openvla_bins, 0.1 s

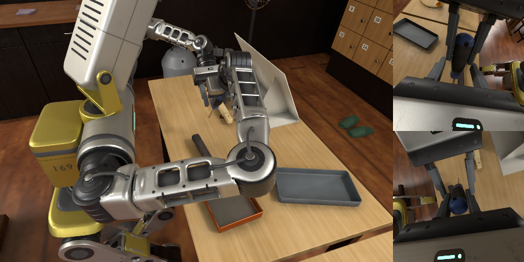R 72 -104 832, -15 30 94, 96 -17 20, 33. L 66 -100 855, 22 95 -20, -96 17 -21, 58. Base. Camera 732, 1 -74 -67

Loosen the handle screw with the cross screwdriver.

128 128 128 128 128 128 0 127 123 129 128 128 128 134 128 128 128
